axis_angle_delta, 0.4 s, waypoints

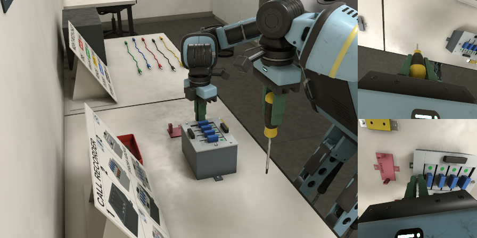R 478 -66 117, 0 0 -100, -31 95 0, 7. L 435 313 312, -1 0 -100, 1 -100 0, 29. Base. Camera 794 965 702, -20 -85 -48, -97 25 -4

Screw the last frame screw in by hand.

right position: 0.1 0.0 -0.1; rotation: 0.00 0.00 -1.00 9.8; gripper: 0.5
left position: 0.0 0.1 0.1; gripper: 0.0
base: -0.1 0.0 0.0
